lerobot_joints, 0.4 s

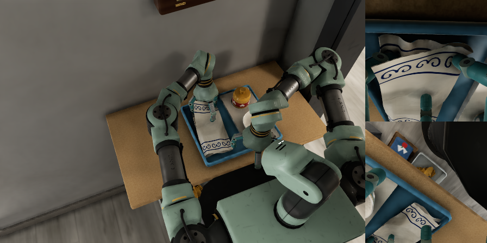R joints 96 24 -78 142 -114 116 160, 279 -85 115, -1 0 -100, -17 99 0, 118, tips 0 -67 147, 58 33 147, -58 33 147. L joints 90 -2 -94 52 -115 114 -41, 547 -36 28, -20 -1 -98, 52 -85 -10, 76, tips 0 48 147, 42 -22 146, -38 -22 147. Torso joints 256. Base. Camera -74 246 1006, 53 -15 -84, -34 -94 -5
{"right_j1.pos": 95.8, "right_j2.pos": 24.2, "right_j3.pos": -77.8, "right_j4.pos": 141.7, "right_j5.pos": -113.8, "right_j6.pos": 116.4, "right_j7.pos": 160.1, "right_grip.pos": 83, "right_thumb_x.pos": 0.0, "right_thumb_y.pos": -66.7, "right_thumb_z.pos": 146.8, "right_index_x.pos": 58.2, "right_index_y.pos": 33.3, "right_index_z.pos": 147.1, "right_middle_x.pos": -57.7, "right_middle_y.pos": 33.5, "right_middle_z.pos": 146.8, "left_j1.pos": 89.9, "left_j2.pos": -2.0, "left_j3.pos": -94.4, "left_j4.pos": 52.4, "left_j5.pos": -115.4, "left_j6.pos": 113.6, "left_j7.pos": -41.2, "left_grip.pos": 54, "left_thumb_x.pos": 0.0, "left_thumb_y.pos": 47.6, "left_thumb_z.pos": 146.6, "left_index_x.pos": 41.7, "left_index_y.pos": -22.0, "left_index_z.pos": 146.3, "left_middle_x.pos": -37.9, "left_middle_y.pos": -21.9, "left_middle_z.pos": 147.0, "t1.pos": 255.9, "forward.pos": 0.0, "left.pos": 0.0, "turn_left.pos": 0.0}

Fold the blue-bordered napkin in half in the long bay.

{"right_j1.pos": 95.8, "right_j2.pos": 24.2, "right_j3.pos": -77.8, "right_j4.pos": 141.6, "right_j5.pos": -113.8, "right_j6.pos": 116.4, "right_j7.pos": 160.1, "right_grip.pos": 83, "right_thumb_x.pos": 0.0, "right_thumb_y.pos": -67.0, "right_thumb_z.pos": 146.8, "right_index_x.pos": 58.1, "right_index_y.pos": 33.0, "right_index_z.pos": 146.7, "right_middle_x.pos": -58.0, "right_middle_y.pos": 33.8, "right_middle_z.pos": 146.8, "left_j1.pos": 89.2, "left_j2.pos": -1.5, "left_j3.pos": -93.7, "left_j4.pos": 53.2, "left_j5.pos": -115.3, "left_j6.pos": 113.6, "left_j7.pos": -37.8, "left_grip.pos": 53, "left_thumb_x.pos": 0.0, "left_thumb_y.pos": 45.8, "left_thumb_z.pos": 146.3, "left_index_x.pos": 40.8, "left_index_y.pos": -23.8, "left_index_z.pos": 146.7, "left_middle_x.pos": -37.8, "left_middle_y.pos": -21.8, "left_middle_z.pos": 147.1, "t1.pos": 255.7, "forward.pos": 0.0, "left.pos": 0.0, "turn_left.pos": 0.0}
